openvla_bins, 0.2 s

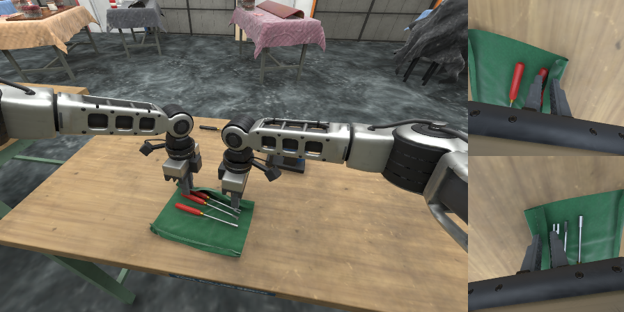R 6 118 531, -3 80 60, -25 58 -78, 15. L -131 90 559, -2 80 60, 24 -58 78, 14. Base. Camera 1325, 0 -73 -68

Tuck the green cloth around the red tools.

127 129 126 128 128 128 46 128 129 126 128 128 128 47 128 128 128
